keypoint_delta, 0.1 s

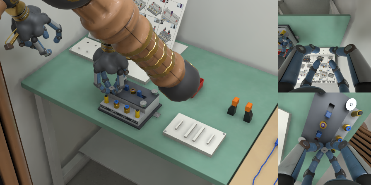R -98 1023 1195, -1 100 0, -79 0 -61, 18, tips 0 -19 177, 19 -1 178, 0 18 177, -19 1 178. L -333 881 1279, 26 88 39, -94 33 -12, 50, tips 0 35 179, 35 0 179, 0 -35 179, -34 0 179. Base. Camera 1102, 0 66 75, 100 0 0

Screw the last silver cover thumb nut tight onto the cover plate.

R499499500495499482510500518t500508496i486501492m500486492r515499492 L500500500504499501496502500t500500499i500500500m500500500r500500500 B500500500
